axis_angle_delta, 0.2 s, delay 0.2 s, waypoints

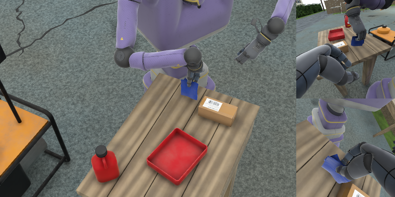R 382 -189 896, 16 -26 -95, -48 82 -31, 1, tips 26 29 106, 26 46 105, 7 46 105. L 410 45 939, -45 -23 -86, -48 88 1, 20, tips 27 -16 106, 26 -52 107, 7 -52 107. Camera 1289 -881 2112, -58 30 -75, 52 85 -6

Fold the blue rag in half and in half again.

right position: 0.0 0.0 0.0; rotation: -0.99 -0.11 0.03 0.2; gripper: 0.0; thumb: 0.1 1.2 -0.4; index: 0.0 -0.3 -0.1; middle: 0.0 -0.3 -0.1
left position: 0.0 0.1 0.0; gripper: 2.0; thumb: 0.0 0.0 0.0; index: 0.0 -0.1 0.0; middle: 0.0 -0.1 0.0
